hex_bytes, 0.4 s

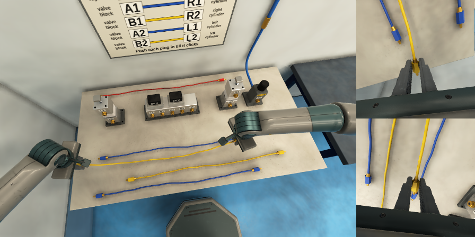R 258 719 198, 19 98 7, -32 0 95, 17. L -434 719 91, -20 98 1, -4 0 -100, 17. Base. Camera 797, -1 92 40, 100 1 0

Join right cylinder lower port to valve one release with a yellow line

7BE84D7647C880370CFFF81A7A17588408078EFFFF800800800
